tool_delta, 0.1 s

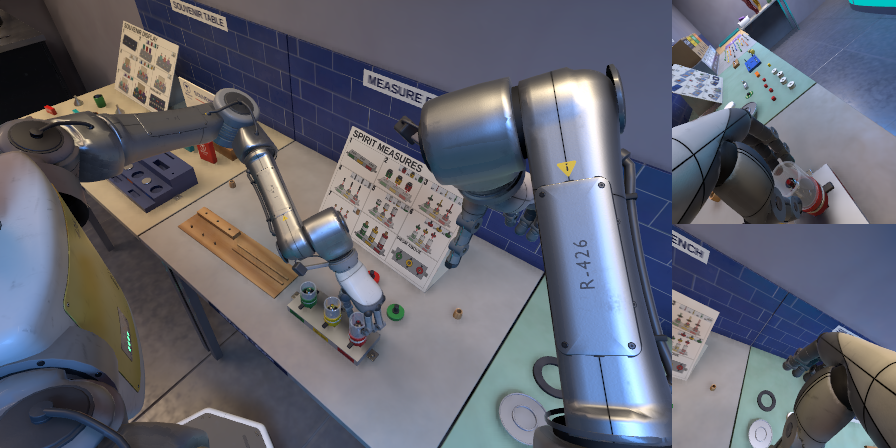R 201 392 355, 0 100 0, 87 0 49, 104, tips 9 -10 133, 25 112 135, 7 113 135, -11 113 131. L 55 779 458, 1 100 1, -72 0 69, 33, tips 14 -26 134, 26 -75 135, 7 -74 135, -11 -45 61. Base. Camera 892, 0 72 70, 100 -1 0

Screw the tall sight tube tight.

R500500500500500500500t500500500 L499501501500501536485t501477494i498513497m500509496r500498499 B500500500
